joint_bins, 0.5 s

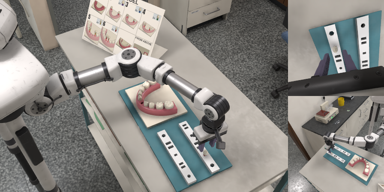R joints 19 98 90 71 82 93 19, 601 -507 89, 0 1 -100, -95 32 0, 36. Torso joints 635. Base. Camera -6 -826 1121, 45 48 -76, 72 -70 -1

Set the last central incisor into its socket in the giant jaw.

130 128 128 125 128 129 127 83 128 128 128 128
